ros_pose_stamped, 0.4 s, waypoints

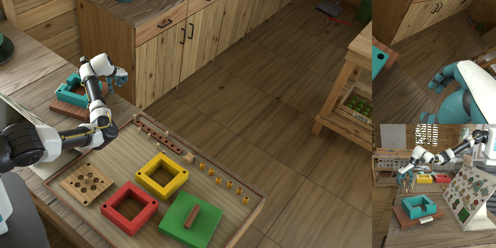R 446 -662 133, -4 1 -100, 56 -83 -3, 41, tips 15 19 125, 23 75 126, 6 75 126, -10 40 66, -21 39 60. Base. Camera -755 -127 1288, 54 -43 -72, -54 -83 10
pose: {position: {x: 0.4463, y: -0.6624, z: 0.1335}, orientation: {x: -0.956, y: -0.291, z: 0.019, w: 0.012}}
gripper: {position: 0.0406}
thumb: {thumb_x: 0.0153, thumb_y: 0.0191, thumb_z: 0.1246}
index: {index_x: 0.0235, index_y: 0.0746, index_z: 0.1257}
middle: {middle_x: 0.0061, middle_y: 0.0746, middle_z: 0.1258}
ring: {ring_x: -0.0100, ring_y: 0.0402, ring_z: 0.0660}
little: {little_x: -0.0211, little_y: 0.0387, little_z: 0.0598}
base: {forward: 0.0000, left: 0.0000, turn_left: 0.000}

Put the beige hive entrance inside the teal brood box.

pose: {position: {x: 0.4447, y: -0.6598, z: 0.1348}, orientation: {x: -0.957, y: -0.289, z: 0.017, w: 0.012}}
gripper: {position: 0.0409}
thumb: {thumb_x: 0.0155, thumb_y: 0.0186, thumb_z: 0.1243}
index: {index_x: 0.0234, index_y: 0.0743, index_z: 0.1257}
middle: {middle_x: 0.0063, middle_y: 0.0753, middle_z: 0.1256}
ring: {ring_x: -0.0101, ring_y: 0.0400, ring_z: 0.0658}
little: {little_x: -0.0212, little_y: 0.0392, little_z: 0.0596}
base: {forward: -0.0510, left: 0.0141, turn_left: -0.150}
